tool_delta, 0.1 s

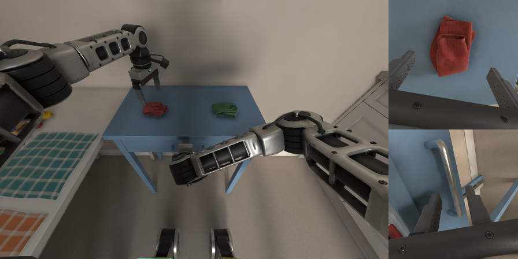R -29 475 290, -1 74 67, 0 67 -74, 36. L -187 321 493, 0 100 0, -33 0 -94, 106. Base. Head 0 48. Camera 556, 0 74 67, 100 0 0

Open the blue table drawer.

R500500503 L500500500 B500500500 E501500
